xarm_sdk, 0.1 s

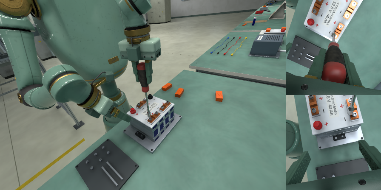R 346 -170 200, 1 50 -86, 100 -1 0, 94. L 410 -75 312, -3 0 -100, 96 27 -3, 30. Base. Camera 680 -335 504, -61 55 -57, 73 66 -15
right.set_servo_cartesian([346.0, -169.9, 199.7, 179.9, -30.3, 89.3])
right.set_gripper_position(728)
left.set_servo_cartesian([410.0, -75.2, 311.6, -178.1, -0.4, 105.7])
left.set_gripper_position(228)
base.move(0.0, 0.0, 0.0)

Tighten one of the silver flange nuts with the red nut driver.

right.set_servo_cartesian([346.2, -169.9, 199.5, 179.9, -30.3, 89.3])
left.set_servo_cartesian([410.8, -74.9, 309.3, -178.2, -0.4, 106.2])
left.set_gripper_position(154)
